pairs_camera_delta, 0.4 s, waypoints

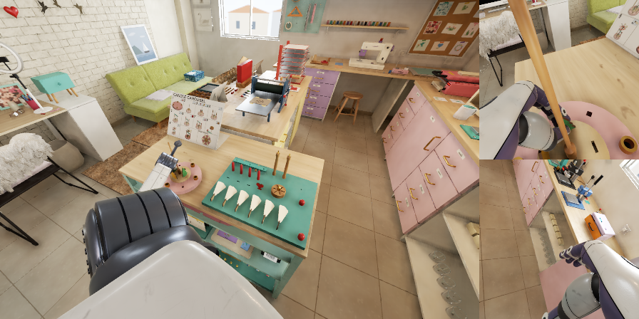R 446 151 276, 0 74 67, 93 -25 28, 96, tips 15 -12 123, 21 106 124, 4 106 125, -13 107 122, -28 104 102. L -353 44 920, 17 38 91, 91 29 -29, 0, tips 16 -39 124, 24 -53 126, 7 -54 125, -10 -43 56, -22 -42 51. Head 51 42. Camera 720, 0 -74 -67

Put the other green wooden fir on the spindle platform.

R: position x=+0 y=+0 z=+0 | L: position x=-1 y=+11 z=-11 rotation rx=-0.6 ry=-19.9 rz=-18.0 thumb thumb_x=+2 thumb_y=-14 thumb_z=-5 index index_x=-2 index_y=+8 index_z=-3 middle middle_x=-1 middle_y=+6 middle_z=-3 ring ring_x=+0 ring_y=+1 ring_z=+0 little little_x=+0 little_y=+0 little_z=+0
